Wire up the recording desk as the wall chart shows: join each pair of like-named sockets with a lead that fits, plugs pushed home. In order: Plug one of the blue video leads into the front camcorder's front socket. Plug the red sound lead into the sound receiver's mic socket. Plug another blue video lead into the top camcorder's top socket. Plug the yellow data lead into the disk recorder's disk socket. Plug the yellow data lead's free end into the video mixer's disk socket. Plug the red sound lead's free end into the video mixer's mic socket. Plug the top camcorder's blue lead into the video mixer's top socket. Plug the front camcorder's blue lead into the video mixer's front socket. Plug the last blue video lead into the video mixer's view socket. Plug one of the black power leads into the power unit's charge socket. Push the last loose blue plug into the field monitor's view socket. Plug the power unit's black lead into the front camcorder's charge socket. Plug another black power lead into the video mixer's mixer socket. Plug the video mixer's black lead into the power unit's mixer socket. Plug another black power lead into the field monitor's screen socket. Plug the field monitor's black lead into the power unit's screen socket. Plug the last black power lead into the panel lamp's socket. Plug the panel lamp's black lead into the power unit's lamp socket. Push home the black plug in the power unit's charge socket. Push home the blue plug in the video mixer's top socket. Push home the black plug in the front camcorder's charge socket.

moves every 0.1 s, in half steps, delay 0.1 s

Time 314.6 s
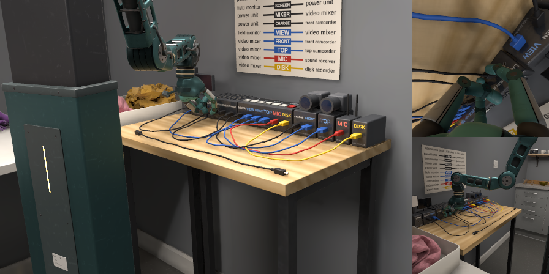C515 R498582630542582538561443555027t500529607i516509653m484509653e462525555

hold
Rm503498499
Ri497498499m504498499
Ri496498498m505497498
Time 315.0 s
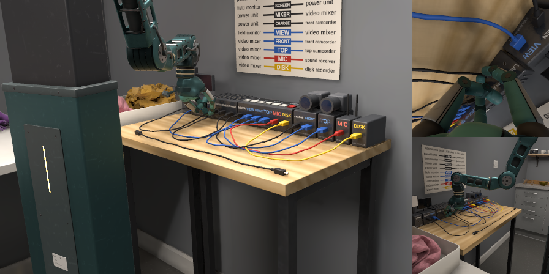C515 R498582630542582538561443555018t500529607i510506653m490506653e462525556

Ri495497497m506496497
Rt500500497i495497496m507496496
Ri494497496
Ri494496495m508496495
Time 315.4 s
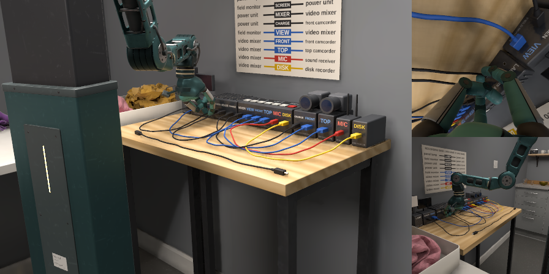C515 R499582630542582538561443555017t500529606i510505653m491505653e462525556

hold
hold
R501500501
R506500505
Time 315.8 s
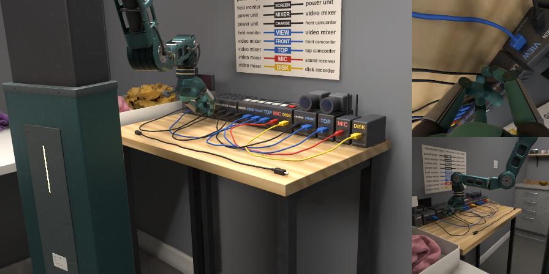C515 R499582630542582538561443555017t500529604i510506652m491505652e462525556

R509498508
R512496511t500500503i499499502m499500501
R515494513t500500502i497498501m498501502
R518494516t500500499i495497501m498501503
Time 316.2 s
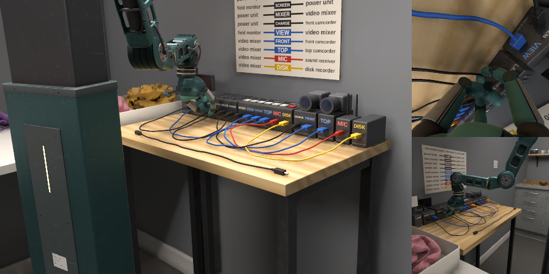C515 R499582631542582538561443555016t500529605i510505652m491505652e463524557

R518494519m501500501
R518494519i500500501m504497499
Ri502501501m507496496
hold
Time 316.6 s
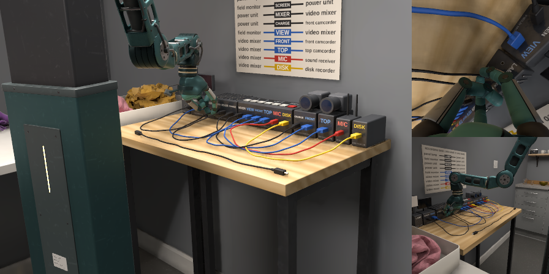C515 R500582632542583538561444556017t500529604i506503653m488507655e464523558

hold
Rt500500502i504503500m505497497
R513498512i507504500m507496495
R506500505t500500503i507504500m509495494
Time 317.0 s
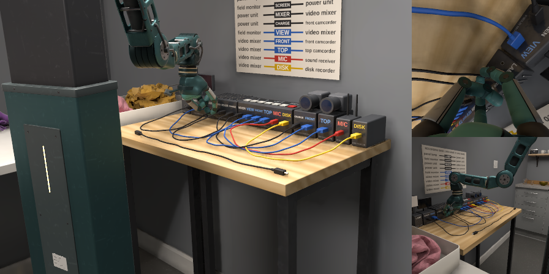C515 R500582632541583537561444556017t500529604i507504652m488507654e464523559

R497498497t500500501i508505501m511494493
R485486487501498499500t500500498i507504504m511494494
R472472475501492499500i502501503m510494496
R454470462501478499500i495497500m494503504
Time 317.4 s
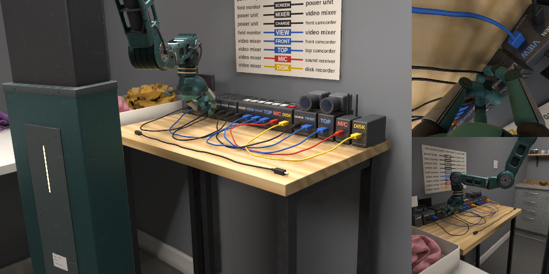C515 R499581631542582538561443555017t500529606i514508652m495503649e463524556

R442474454501462499500m492505505
R435484453501452499500
R435492456501448499500
R442498457504448498500t500500502
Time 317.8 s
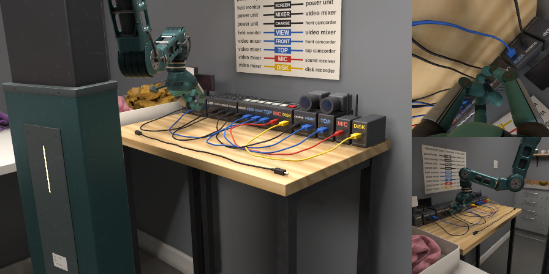C515 R487575622532581548545442568017t500529604i510506653m492505652e457528544

R445500459504448498500
R447500461503448500500t500500502
R447500461500446500500
R447500464500446500500t500500498
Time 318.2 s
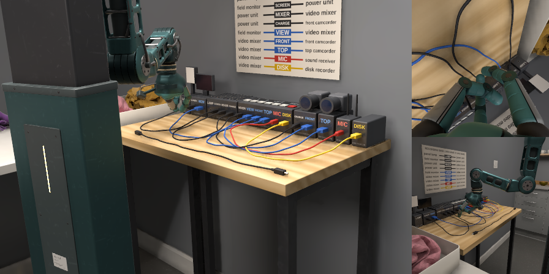C515 R475575614512580559516440578017t500529606i510506652m491505652e453530531

R445502465500446500500
R445502465497446500500
R444502467496448499500
R444504467496452499500
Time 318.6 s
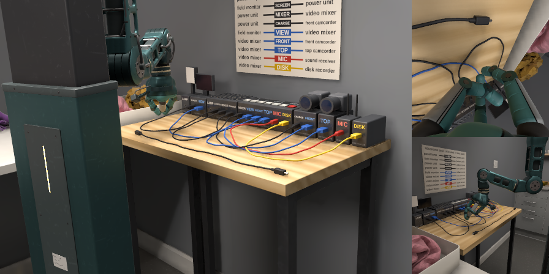C515 R462575606488580559484440579017t500529604i510506652m491505652e451529523

R444508469496456499500t500500501
R450514472497462500500
R460522478500470500500t500500502
R477528487500482500500t500500502
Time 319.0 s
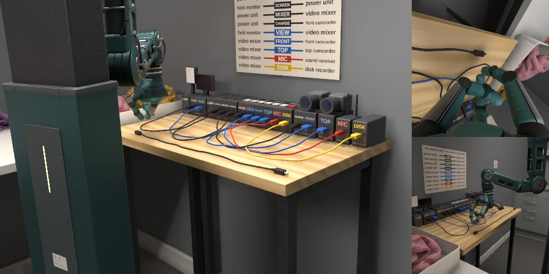C515 R450577599471582550459443571017t500529605i510506652m491505652e451529518

R491526495500492500500
R499516499t500500498
hold
hold
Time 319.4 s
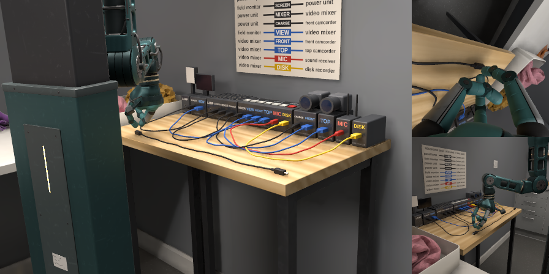C515 R447581597467582547452443567017t500529606i510506652m491505652e451529516

hold
Ri506503500m494504500
Rt500500501
hold
Rt500500502
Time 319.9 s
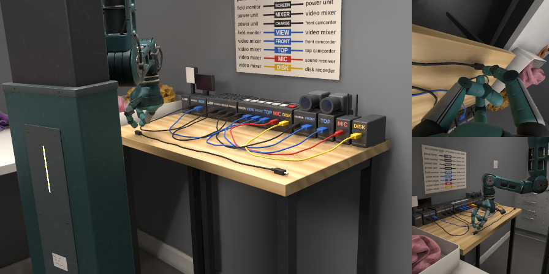C515 R447582597467582547453443567020t500529604i512507652m489507652e451529516

Rt500500502
hold
hold
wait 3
R500514503
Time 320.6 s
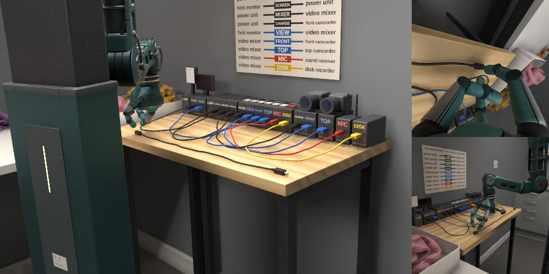C515 R447582597467582547453443567026t500529607i515509653m485509652e451529516

R500526506499498501500
R500528503
R500522500
R500516500
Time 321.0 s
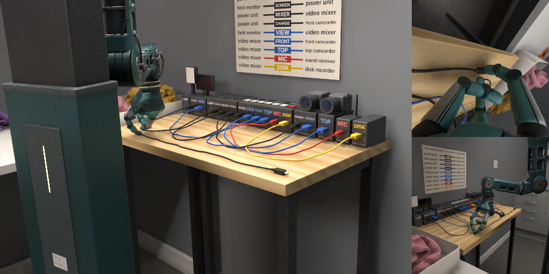C515 R447586598466582546453443567026t500529607i515509653m485509652e451529517

R500508500
hold
hold
hold
Ri494496500m506496500
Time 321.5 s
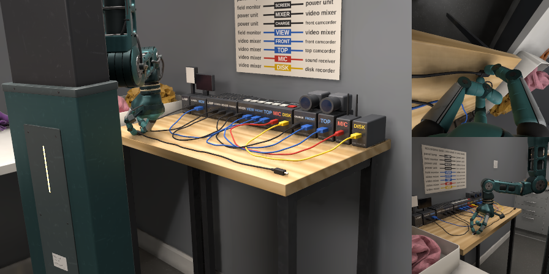C515 R447588598466582546453443567026t500529607i515509653m485509652e451529517

hold
Rm507496500
Ri492496499m508495499
Ri490494497m510495498
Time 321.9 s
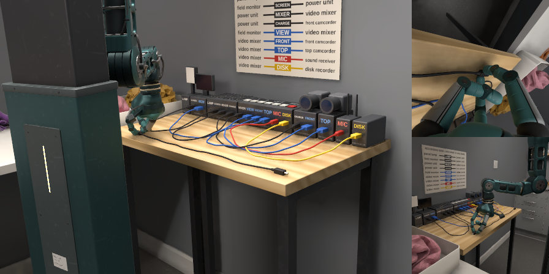C515 R447588598466582547453442567022t500529607i513507654m487507654e451529517

Ri488493496m511493496
Ri486492492m514492492
Rm514492492
Rm513492493
Rm513492492
hold
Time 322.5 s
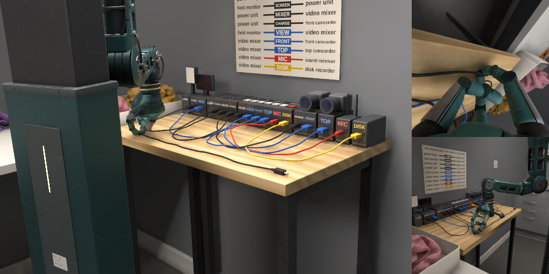C515 R447587598466582547453442566021t500529607i511507655m488507655e451529517

Ri486492492
R499502499t500500499m515492492
R499486499
R500468503500504500500
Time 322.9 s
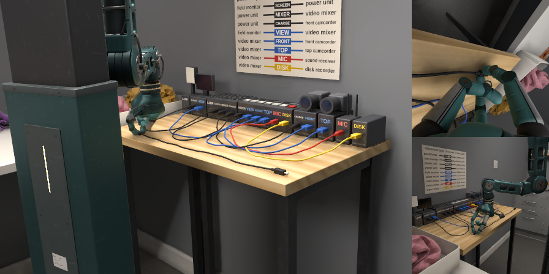C515 R447587598466582547453442567020t500529606i511506654m488507654e451529517

R506454524500518500500
R510452546500534500500
R515464567501544501500
R519480578501550501500
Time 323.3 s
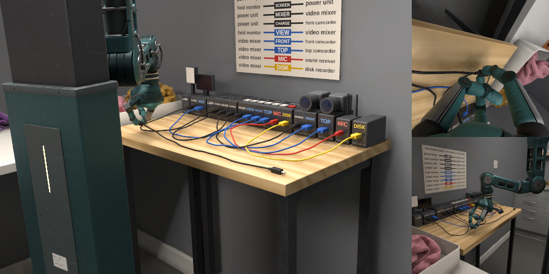C515 R448579602473582551462443572020t500529606i511506654m488507654e452529521

R519488581501552501500
R516492578500554500500
R514494574499556499500
R516496573497554500500
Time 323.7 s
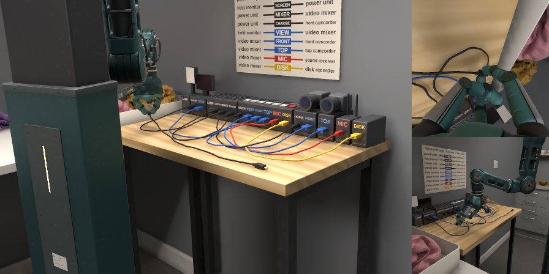C515 R452576617490581558487442580020t500529606i511506654m488507654e453529535

R516498573499554501500
R516500576499554501500
R517500577500554500500
R519502581500554500500
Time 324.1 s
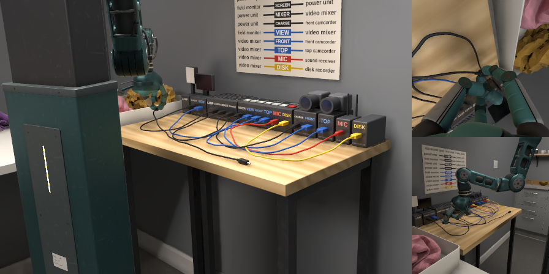C515 R457576635516582554524443579020t500529606i511506654m488507654e452526552

R521504582500552500500
R522506581500550500500
R527512572500542500500
R532516560500534500500
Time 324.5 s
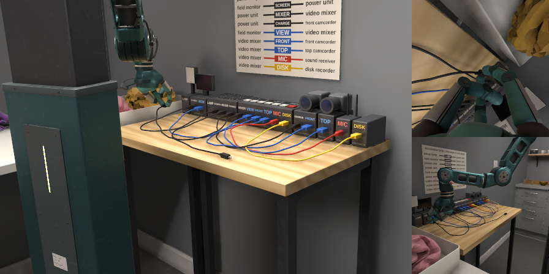C515 R461576650534582546549443566020t500529606i511506654m488507654e451518572

R531516543500522503500
R527514527500510503500
R519510514500504500500
R512504508
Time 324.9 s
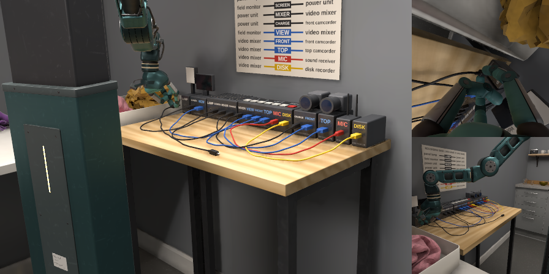C515 R467580661543583537562444554020t500529606i511506654m488507654e453507586

R507500504
hold
hold
hold
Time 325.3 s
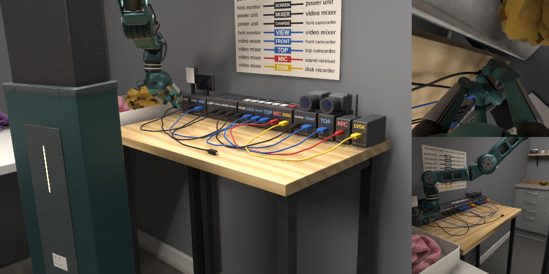C515 R470580663543582537563443553020t500529606i511506654m488507654e454506588

R503502500503496497500
R504504501504494496500
R506504502504496496500
R506500505
R504500504
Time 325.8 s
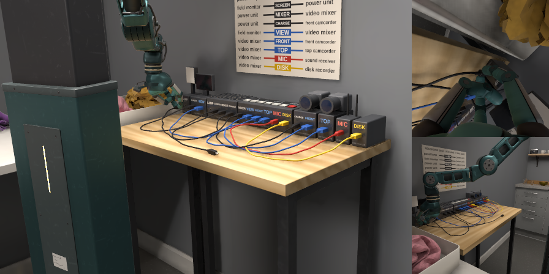C515 R471581663544581540560441554020t500529606i511506654m488507654e454507586

hold
hold
hold
R500498500499504501500
R500496500499506501500
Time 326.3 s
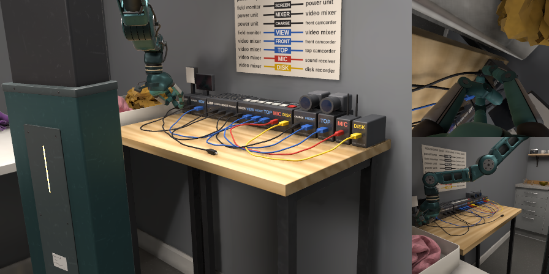C515 R471581664544580540560440554020t500529606i511506654m488507654e454506587

R503498503
R504500504500502500500
R506500505
R505500507
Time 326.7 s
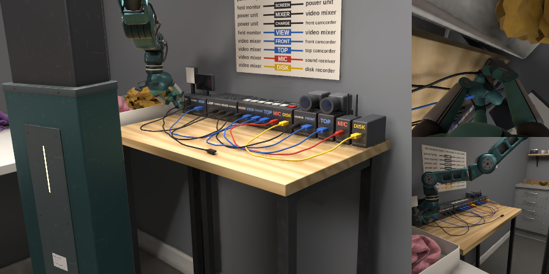C515 R472581664545581538562441552020t500529606i511506654m488507654e454505588

R505500507
R505500507
R506500505
R509502502
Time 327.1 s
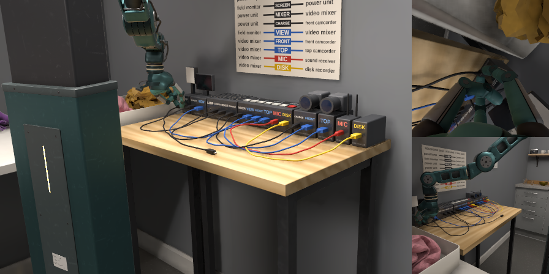C515 R472581665545581538562441552020t500529606i511506654m488507654e455503590

hold
R506500505
R503498505
hold
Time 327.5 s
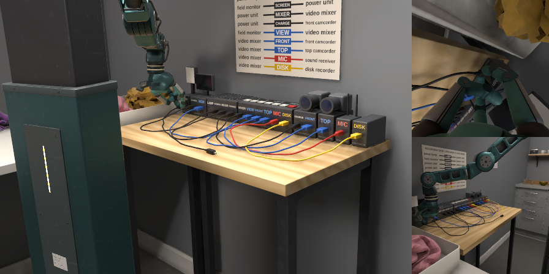C515 R473581665545581538562441552020t500529606i511506654m488507654e455503590

hold
hold
Rt500500498i507504500m494503500
Rm492504500
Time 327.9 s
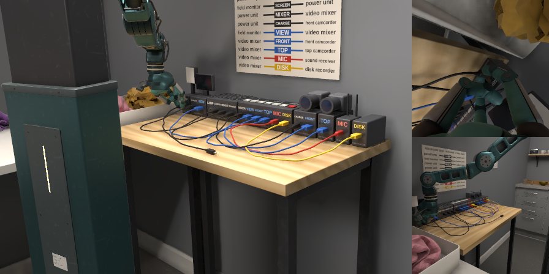C515 R473581665545581538562441552020t500529606i511506654m488507654e455503590

Rt500500499i507504499m493504499
Rt500500501i506503500m494503500
Ri502501500m500500499
Rt500500502i499500500
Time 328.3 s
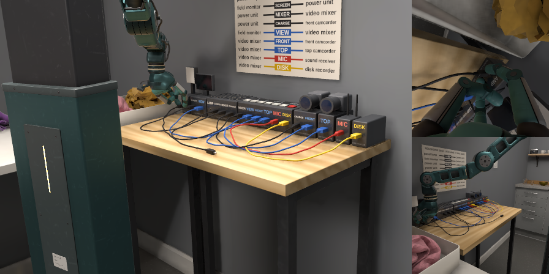C515 R473581666545581538562441552031t500529604i518510653m481511654e455502591

hold
Rm502499499
hold
hold
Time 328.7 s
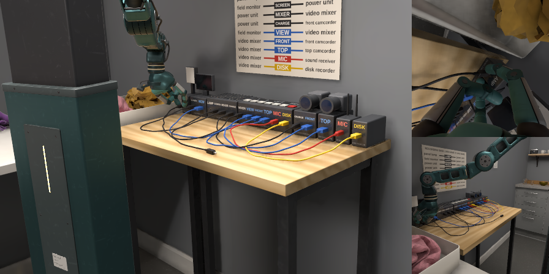C515 R473581666545581538562441552029t500529606i517510653m482510653e455502591

hold
R491502492499498501500
R482504484499496501500
R481504483499496501500
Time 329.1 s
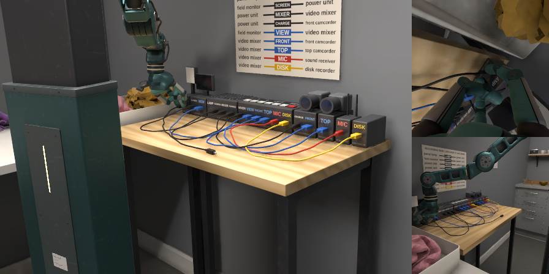C515 R472581665544581538562442553029t500529606i517510653m483510653e455503590

R486504485500496503500
R492504491
hold
hold
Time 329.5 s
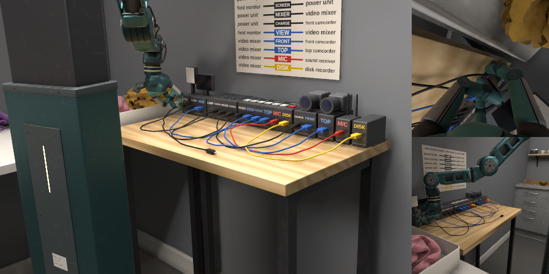C515 R469582662542582539561442554029t500529606i517510653m483510653e454507586

hold
Ri492495499m508496500
hold
Rm507496500
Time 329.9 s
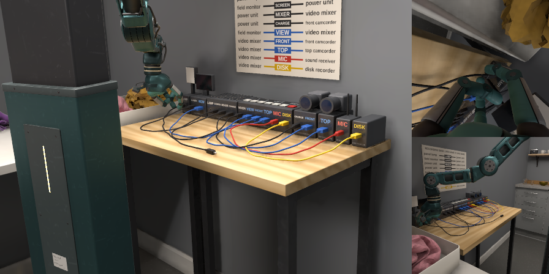C515 R469582662542582539561442554027t500529606i516509653m484509653e454507586

Ri497498500
hold
Ri498499500m504498498
Rt500500499m505497498
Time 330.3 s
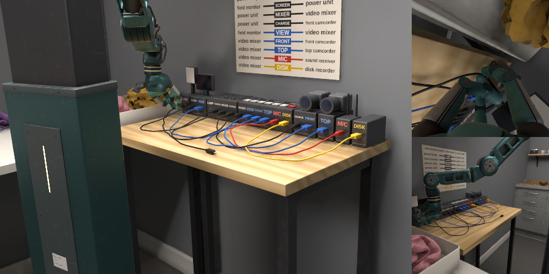C515 R469582662542582539561442554018t500529606i510506653m490506653e454507586

Rt500500498i497498499m506496497
Rm507496496
Ri496498498m507496496
Rm507496495
Rt500500501i496497497m508496495
R501500501
R504498504
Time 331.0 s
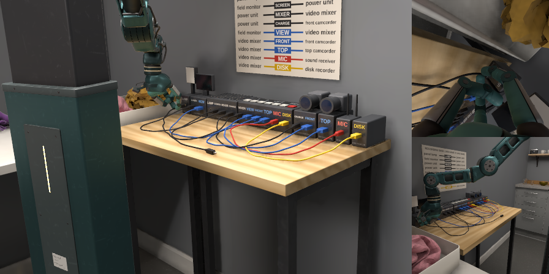C515 R469582662542582539561442554017t500529604i509505653m491505652e454507586

R507498507499500499500
R512496511
R514496515500500500500t500499498i500500501m499500501
R517496517i499500501m498501502
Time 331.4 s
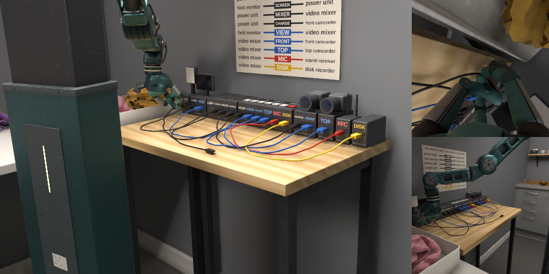C515 R470582663543582538561443555016t500529605i509505652m492505652e454506587

R518494519m498501503
R519492517
R521490519t500500501
hold
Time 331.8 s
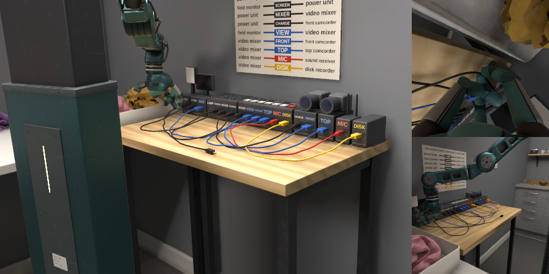C515 R470582663542583537561444556016t500528603i509505653m491505653e455503590

hold
R509498508
R500498500
R488486487503504497500
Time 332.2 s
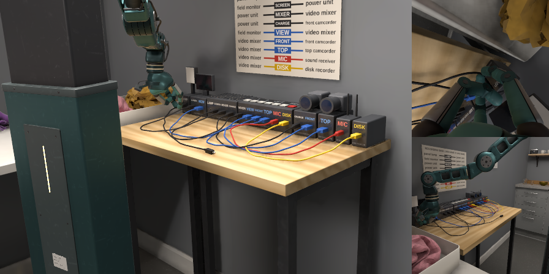C515 R471581664542583537561444556016t500528604i509505653m491505653e455504590

R478472467501508499500t500500498i499500499m501499498
R484470430500518500500i499499498
R501474397500530500500t500500499i500500499
R518484377500540500500t500500501
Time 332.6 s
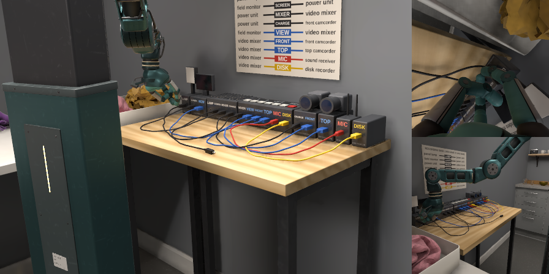C515 R469577657545582535565443551015t500528603i508505652m491505653e453513579

R532492370500548500500
R536498369499554499500t500501502
R534500370499558499500t500501502
R532500373499560499500t500501502
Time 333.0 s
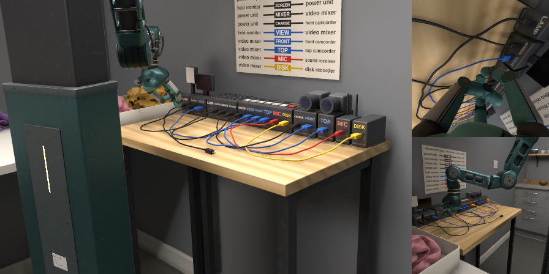C515 R474574630553582519578443527015t500529604i509505652m492505652e454524558

R533500375499562499500
R532500379499562499500t500499498
R532502382499560499500
R535502379499560499500
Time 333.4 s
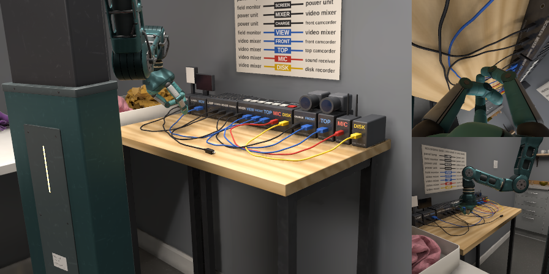C515 R480574606557582497582443496016t500530606i509505652m492505652e454529540

R538500376499560499500
R540500373500558500500
R542504374499554499500t500500501
R539508380499548499500
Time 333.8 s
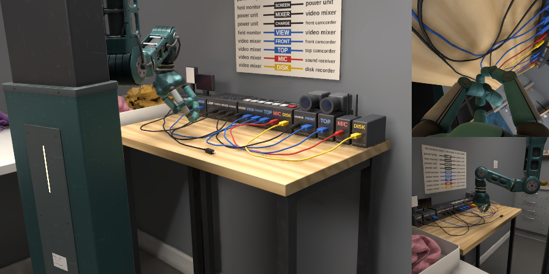C515 R488574576548583471571444458015t500529604i509505652m492505652e451530524

R534510389499542499500t500501502
R530516406499534499500t500501502
R522520426497524497500
R514528457497514497500t500500498
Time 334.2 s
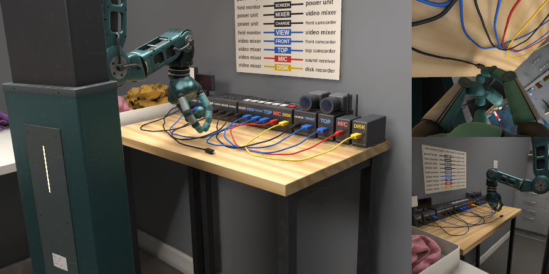C515 R495577552536583457554444437016t500529606i509505652m492505652e442528515

R507530483500506497500t500499497
R504520496t500499498
hold
R501502501
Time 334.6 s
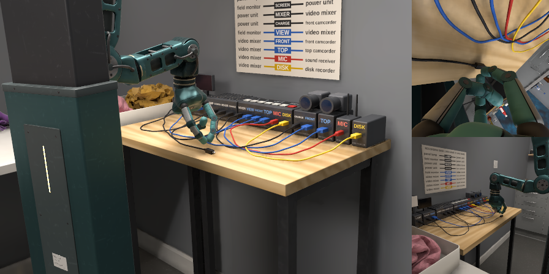C515 R497582546534582454549443434015t500529603i509505652m492505652e439527515

Rt500500501
Ri507504500m493504500
Rt500501502
Rt500501502
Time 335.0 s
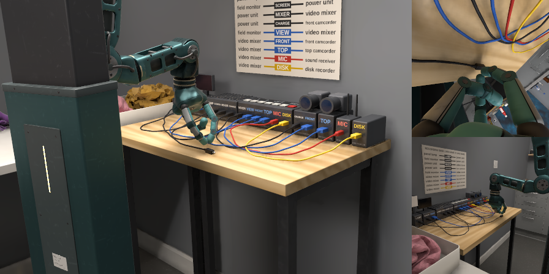C515 R497582546534582454549443434017t500529604i510506652m491505652e439527515

hold
Rt500499498
hold
hold
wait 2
